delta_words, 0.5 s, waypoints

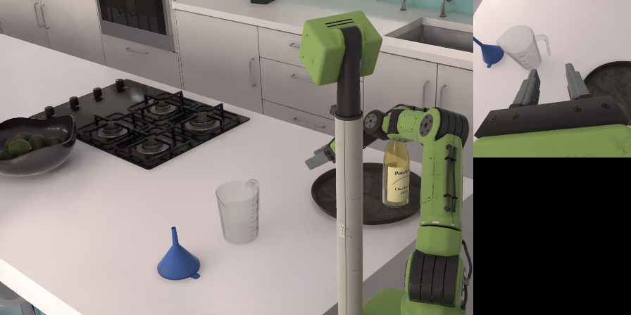R 144 923 1784, -70 59 41, 50 -2 87, 46. Camera 1150, -3 45 89, 100 8 0

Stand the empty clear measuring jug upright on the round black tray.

R left 135 down 44 near 37 tipaway 1 ccw 35 tipleft 2
